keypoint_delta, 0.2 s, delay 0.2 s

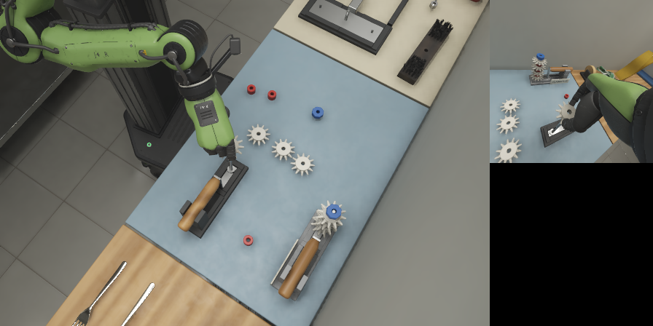R -42 737 325, 15 99 2, 22 -1 -98, 20, tips 15 22 124, 15 69 125, 7 45 64, -10 42 58. Base. Camera 916, -1 93 36, 100 1 0

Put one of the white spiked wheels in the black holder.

R497503504502500486495501516t501508499i501492498m500500500r500499501
